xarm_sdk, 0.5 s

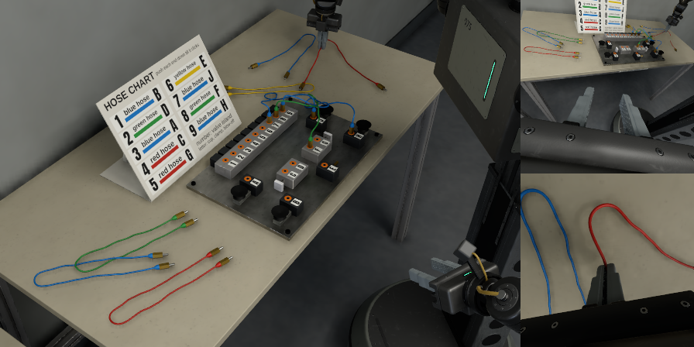R 237 -806 46, 0 0 -100, -84 54 0, 2. L 385 435 329, 30 -81 -50, -94 -34 0, 40. Base. Camera 825 1119 1232, -14 -73 -67, -98 18 1
right.set_servo_cartesian([237.4, -806.3, 46.2, -179.8, -0.1, -122.6])
right.set_gripper_position(19)
left.set_servo_cartesian([385.3, 435.5, 329.2, -179.7, -60.0, -70.4])
left.set_gripper_position(313)
base.move(0.0, 0.0, 0.0)

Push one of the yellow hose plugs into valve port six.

right.set_servo_cartesian([227.2, -814.4, 42.7, -179.8, -0.1, -123.1])
right.set_gripper_position(3)
left.set_servo_cartesian([385.3, 435.7, 329.1, -179.7, -60.0, -70.4])
